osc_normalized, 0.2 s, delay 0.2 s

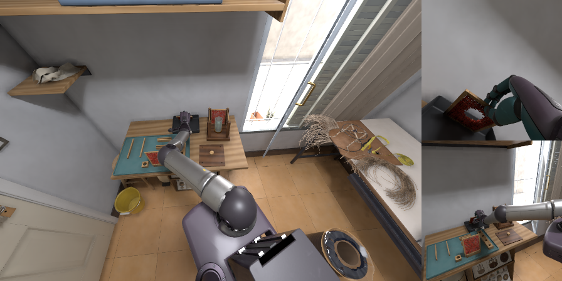R 857 -83 139, 69 -29 -66, 61 -24 75, 1, tips 17 38 124, 25 53 126, 7 53 125, -10 43 56, -22 42 51. Camera 11 120 913, 54 -28 -79, -46 -89 0

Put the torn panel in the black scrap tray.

[-0.034, 0.017, -0.037, 0.000, 0.000, 0.000, 1.00, 0.000, 0.000, 0.000, 0.000, 0.000, 0.000, 0.000, 0.000, 0.000, 0.000, 0.000, 0.000, 0.000, 0.000, 0.000]
